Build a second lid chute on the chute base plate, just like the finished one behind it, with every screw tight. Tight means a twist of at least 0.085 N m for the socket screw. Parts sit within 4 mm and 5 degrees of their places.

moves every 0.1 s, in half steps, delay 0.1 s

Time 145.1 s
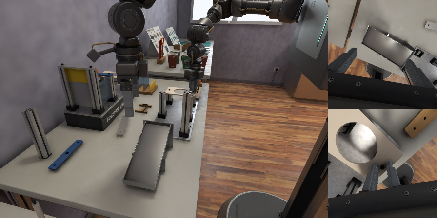C528 R539604493500600500567500574020e575500529 L478563373500600500499500600110e521474333

R500500500500378500500e498492496
R500498500500378500500
R502500501500376500500e502504504
R500500500498378499500
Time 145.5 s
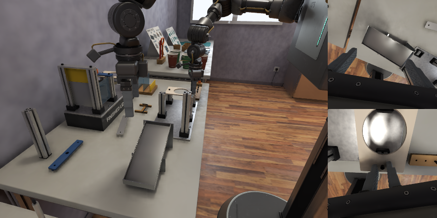C528 R539604493500600501485499599020e574497527 L478563373500600500499500600110e521475333

R503500499498378499500e505504508
R500498500500378500500
R500500500500376500500e502502504
R500500500500378500500
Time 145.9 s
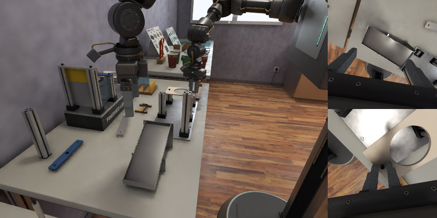C528 R539604493500600500414500552020e574498528 L478563373500600500499500600110e521474333

R502500501500378500500e502504504
R500498500500378500500
R500500500498386499480
R500500500500426500500
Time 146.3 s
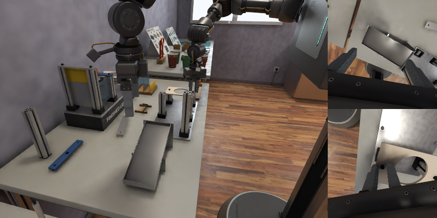C528 R539604493500600500405500468020e574497528 L478563373500600500499500600110e521474333

hold
R501500498500496500500
hold
R500500500
R500500500500508500500
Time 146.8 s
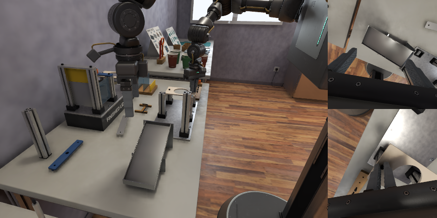C528 R539604493500600500415500448009e573496527 L478563373500600500499500600110e521474333

R500500500500546500500
R500500500500588500500
R500500500500610500500
R500500500500616500500
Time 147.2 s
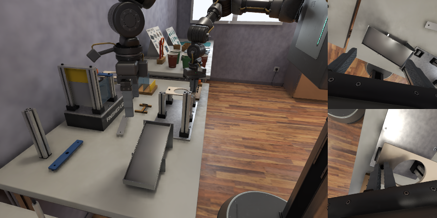C528 R539604493500600500403500476009e574498528 L478563373500600500499500600110e521474333

R500500500499616502500
R500500500500616500500
R501500498500616500500
R501498498500616500500
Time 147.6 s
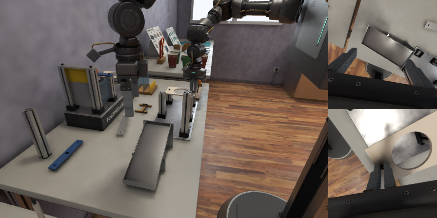C528 R539604493500600500417500556009e576503530 L478563373500600500499500600110e521474333

R501500498500616500500e506514506
R500500500500616500500
R500498500500616500500
R500498500500616500500
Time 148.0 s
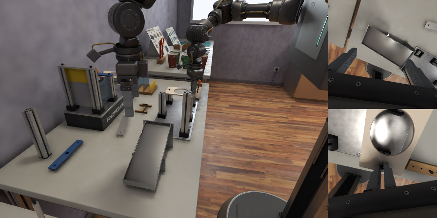C528 R539604493500600500486500599009e577507532 L478563373500600500499500600110e521475333

R500500500500616500500
R501500498500616500500e500504500
R501500498500618500500e498494499
R500498500500616500500
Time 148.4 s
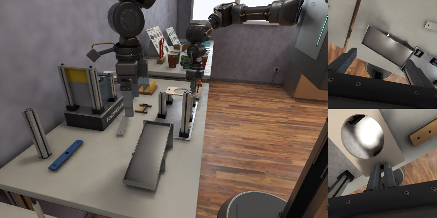C528 R539604493500600500564500577009e578510533 L478563373500600500499500600110e521475333

R500498500500618500500e500502500
R500500500500616500500e496500495
R500500500500616500500
R501500498500616500500e498496499
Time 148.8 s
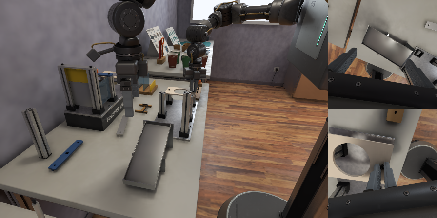C528 R539604493500600500600500505009e578510533 L478563373500600500499500600110e521474333

R500500500500618500500
R500498500501616498500e502504501
R502498501500616500500e498496499
R500498500500610500500
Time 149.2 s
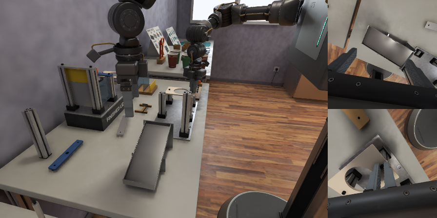C528 R539604493500600500571500430009e578511533 L478563373500600500499500600110e521475333

R500498500500570500500e502498501
R503500499500528500500
hold
hold
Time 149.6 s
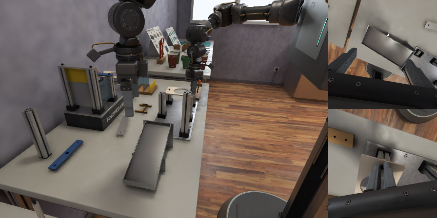C528 R539604493500600500526500404009e578511533 L478563373500600500499500600110e521475333

R500500500498500499518
hold
R500500500500500500500
hold
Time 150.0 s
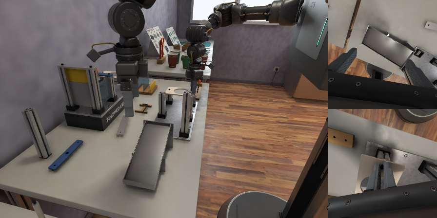C528 R539604493500600500526500403008e578511533 L478563373500600500499500600110e521475333

hold
hold
R500496500
R500480500
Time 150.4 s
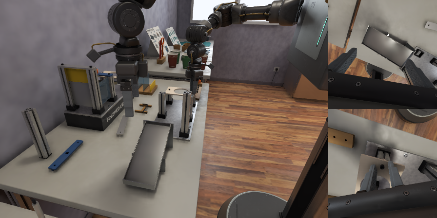C528 R539604493500600500526500403026e578511533 L478563373500600500499500600110e521475333

R500460500e499462502
R501438498e498428499
R501426498e499414494
R501434498e502434497
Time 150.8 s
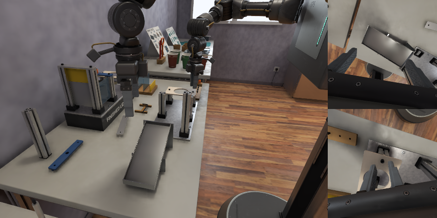C528 R539595493500600500526500404026e578503533 L478563373500600500499500600110e521474333

R502454501e506460502
R501478503
hold
R500498500
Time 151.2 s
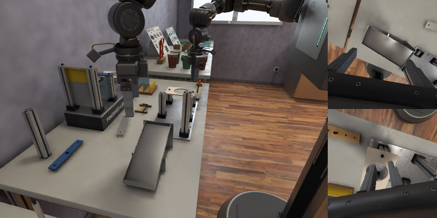C528 R540587493500600500526500403026e579493533 L478563373500600500499500600110e521475333

hold
hold
B503500506
B509500516
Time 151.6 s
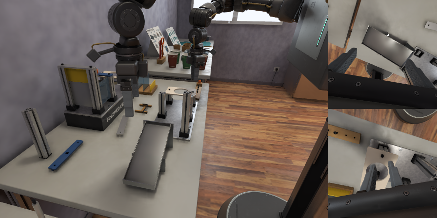C528 R539586493500600500526500404026e579493533 L478563373500600500499500600110e521474333

B516500528
R493504496 L495504497 B522501538
B527501549
L497502493 B533502558
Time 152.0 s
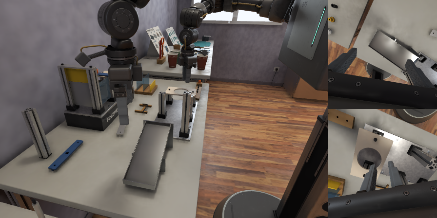C528 R525587485500600500535500406026e564493529 L474563360500600500490500600110e521474326

R499498497 B537502566
B541503572
B543503576
L499502497 B546503580
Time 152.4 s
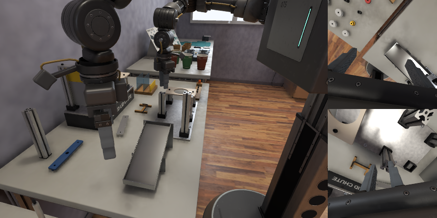C528 R496587463500600500552500415026e527493514 L471563330500600500471500596110e523474307

R499500497 B547504581
B547504583
B545504579
B543503575
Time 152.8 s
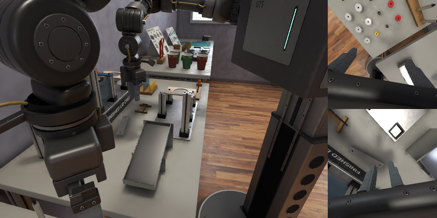C528 R466587428500600500571500430026e485493486 L474563293501600500449500586110e530475284

B540503570
B537503564
B533502557
B527502545
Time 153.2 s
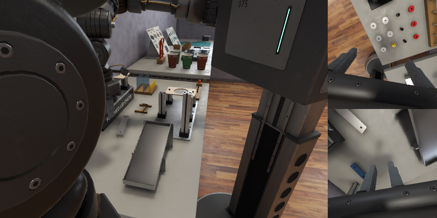C528 R449587395500600500584500446026e454493453 L483563264500600500433500574110e541475265

R502498504 L502498504 B521501537
L501496506 B515501526
B508501515
R500498507 L498496506
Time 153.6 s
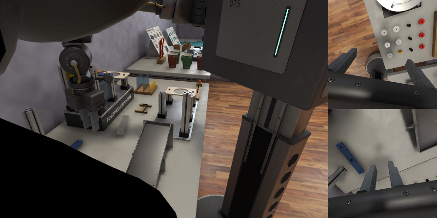C528 R442587377500600500589500454026e441493434 L489563250500600500426500567110e548475256

hold
hold
R501500498
hold
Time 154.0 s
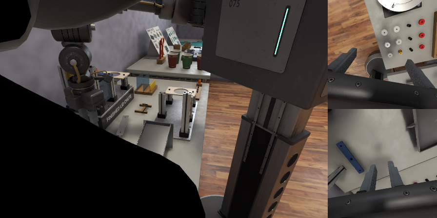C528 R442586378500600500589500454026e440493433 L489563251500600500426500567110e548475256

hold
hold
hold
R485494505500498500532
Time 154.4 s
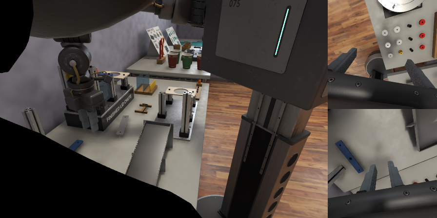C528 R442587377500600500589500454026e440493433 L490563250500600500426500567110e548475256

R466486509500496500500
R443478516500492500500
R425472521500490500500
R413468525500488500500
